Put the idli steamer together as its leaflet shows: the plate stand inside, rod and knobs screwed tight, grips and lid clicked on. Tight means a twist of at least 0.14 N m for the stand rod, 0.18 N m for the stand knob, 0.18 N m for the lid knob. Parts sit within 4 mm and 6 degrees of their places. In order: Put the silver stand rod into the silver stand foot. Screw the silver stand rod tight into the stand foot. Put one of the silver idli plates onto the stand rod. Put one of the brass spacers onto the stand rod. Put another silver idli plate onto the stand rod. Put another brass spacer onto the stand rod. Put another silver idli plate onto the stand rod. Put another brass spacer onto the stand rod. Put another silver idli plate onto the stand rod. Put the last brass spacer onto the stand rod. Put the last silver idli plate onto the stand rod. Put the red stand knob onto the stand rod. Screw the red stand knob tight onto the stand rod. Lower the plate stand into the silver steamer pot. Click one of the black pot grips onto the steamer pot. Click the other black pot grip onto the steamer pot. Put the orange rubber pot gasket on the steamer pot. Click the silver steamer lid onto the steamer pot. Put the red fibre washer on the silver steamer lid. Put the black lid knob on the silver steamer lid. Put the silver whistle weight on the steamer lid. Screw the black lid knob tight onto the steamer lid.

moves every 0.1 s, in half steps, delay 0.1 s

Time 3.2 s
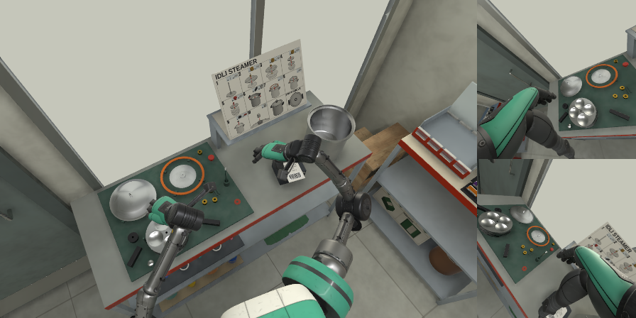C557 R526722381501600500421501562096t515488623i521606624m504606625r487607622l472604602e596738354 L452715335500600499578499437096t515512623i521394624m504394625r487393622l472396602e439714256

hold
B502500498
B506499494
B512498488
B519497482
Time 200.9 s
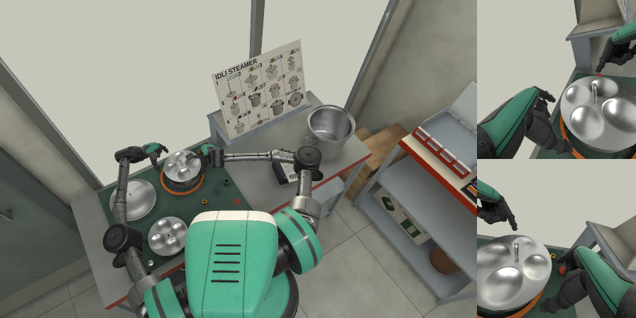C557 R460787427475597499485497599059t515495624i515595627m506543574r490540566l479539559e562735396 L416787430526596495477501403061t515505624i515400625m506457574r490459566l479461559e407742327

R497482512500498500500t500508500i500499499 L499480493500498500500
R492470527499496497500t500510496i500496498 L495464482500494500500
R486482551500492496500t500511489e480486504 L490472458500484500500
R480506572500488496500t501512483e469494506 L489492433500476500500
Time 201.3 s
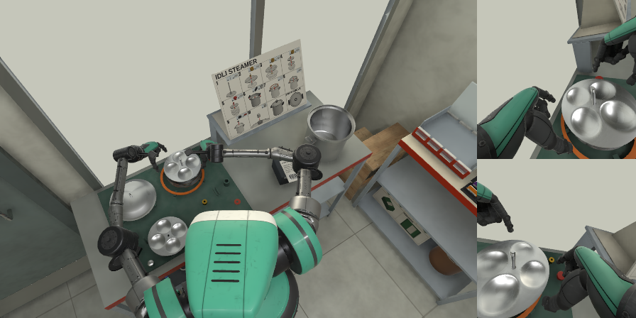C557 R458783432476597498483498599046t515505623i515590627m506543574r490540566l479539559e561734396 L416782428526597496481501402060t515505624i515402625m506457574r490459566l479461559e404741324

R475530583500486496500t501510486i500495490e460508506 L487504422500472500500
R475548589500486496500t501512492i500489482e449518505 L489504423498472499500
R479564579502488496500t500504497i501490484e447526505 L492504435498476499500
R488578556t500504499i501491491e458532501 L495504454498482499500
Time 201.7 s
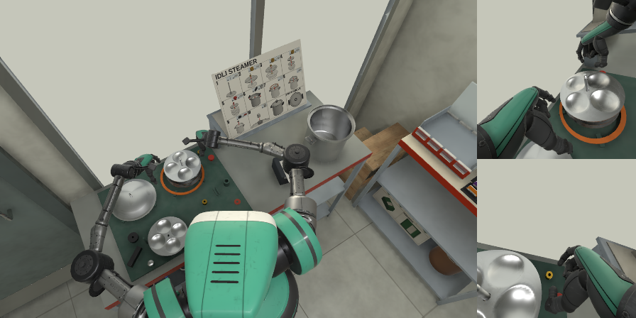C557 R453791449480598494473500596027t516520607i515579612m506543574r490540566l479539559e552735398 L413783412526597501501501400060t515505624i515402625m506457574r490459566l479461559e388742306

R495578531503496499500t500500499i500502502r500500499 L497502472498490499500
R499558513t500502500i499502501m500500499
R499536502i501495499m499500500
Rt500496501i501498497m500500499
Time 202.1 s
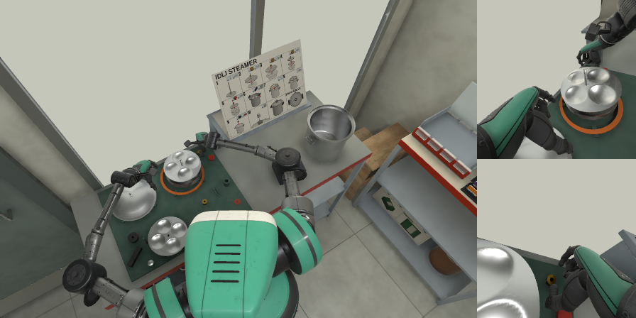C557 R452804455482598494470500595024t516521606i516578609m506543574r491540566l479539559e546741397 L412783407526597503507501400060t515505624i515402625m506457574r490459566l479461559e384742298

hold
Rt500502500i500497500m500500501
Rt500501499i500498500m500500501
Ri500498500m500500499l500500499
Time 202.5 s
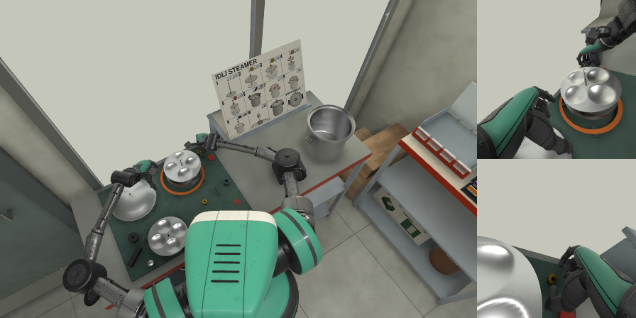C557 R452805455481598495470499596023t516520607i517573607m506543574r491540566l479539559e545742397 L413783407526597502507500400060t515505624i515402625m506457574r490459566l479461559e384742299

Rt500501500i500498500m500501500r500500501l500500501
Rt500499500i500499500m500500501r499500500l500500501
Rm500499500l501500500
R500504500m500499500
R502520501t500501500
R502534501t500500501i500499500
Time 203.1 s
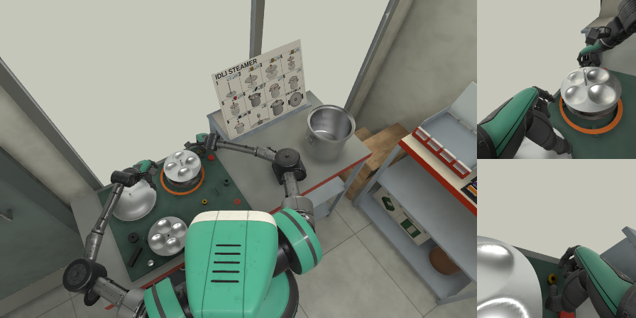C557 R452806455481598495470499596023t517519606i517572607m506543574r490540566l479539559e545742397 L413783407526597502507500400060t515505624i515402625m506457574r490459566l479461559e384742299

R500536500m500501499r500501499l500500499
R500528500499502502500t500499500
Rt500503500m500500501r500500501l500500501
R501504498500500500500t500502500m500500501r500500501l500500501
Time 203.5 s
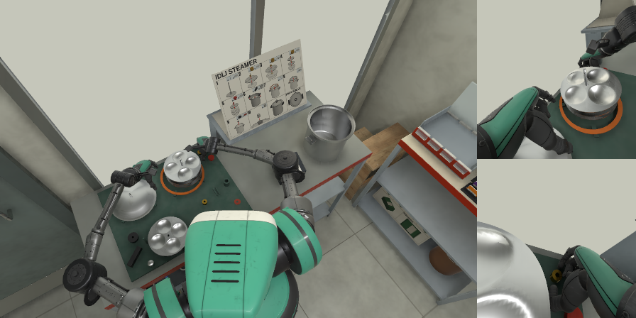C557 R452813455480598494471500596022t517520606i517571607m506544573r490541565l479539558e544745397 L413783407526597502507500400060t515505624i515402625m506457574r490459566l479461559e384742299

Rt500501500m500500499r500500499l501500500
Rt500501500l500500499
Rt500504500i500497500m500500501r500500501l500499500
Ri501495501 L500500500
